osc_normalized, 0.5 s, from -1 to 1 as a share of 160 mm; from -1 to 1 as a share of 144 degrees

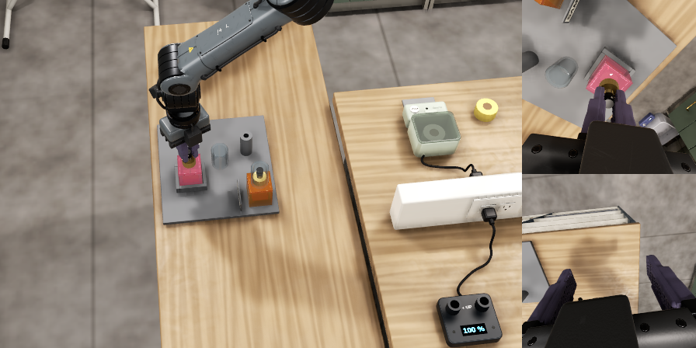R 463 16 260, 0 0 -100, 0 -100 0, 94. L 413 444 117, 0 -1 -100, 94 34 -1, 14. Base. Camera 491 1451 1474, -13 -56 -82, -98 21 1

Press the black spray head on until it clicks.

[0.000, 0.000, 0.000, 0.000, 0.000, 0.000, -1.00, -0.003, -0.001, -0.010, 0.000, 0.000, 0.000, 0.47, 0.000, 0.000, 0.000]
